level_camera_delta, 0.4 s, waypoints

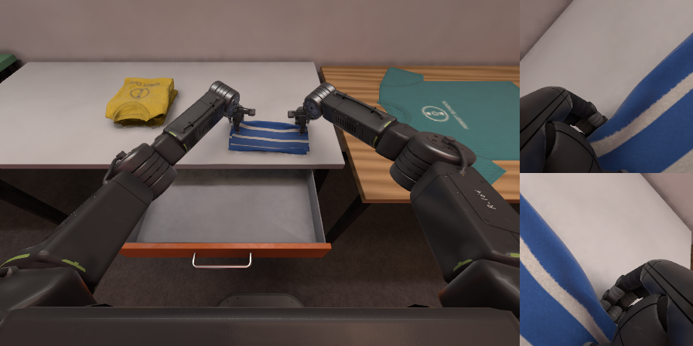R 147 516 565, 1 100 -6, -9 6 99, 29, tips 13 17 104, 18 59 105, 4 60 105, -11 60 102, -23 65 91. L -77 516 576, -1 100 -6, -11 -6 -99, 30, tips 12 -17 104, 18 -61 106, 4 -59 105, -10 -59 102, -23 -56 91. Base. Head 0 54. Camera 1350, 0 82 58, 100 0 0

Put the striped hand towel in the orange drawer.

R500500500500500500488t500505500i500492500m500492500r500492500l500491500 L500500500500500500486t500493500i500510500m500508500r500507500l500507500 B500500500
